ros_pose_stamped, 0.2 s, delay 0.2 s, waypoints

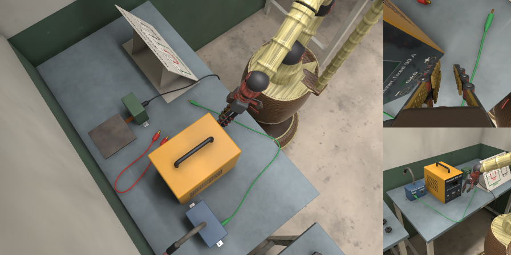R 466 -29 923, 40 -19 -90, -80 -55 -24, 28. Base. Camera 883 223 2136, -23 -25 -94, -66 75 -4
pose: {position: {x: 0.4661, y: -0.0287, z: 0.9229}, orientation: {x: -0.851, y: 0.473, z: -0.227, w: 0.013}}
gripper: {position: 0.0276}
base: {forward: 0.0000, left: 0.0000, turn_left: 0.000}

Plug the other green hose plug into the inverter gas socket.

pose: {position: {x: 0.4545, y: -0.1344, z: 0.9153}, orientation: {x: -0.800, y: 0.557, z: -0.218, w: -0.039}}
base: {forward: 0.0004, left: 0.0008, turn_left: 0.000}
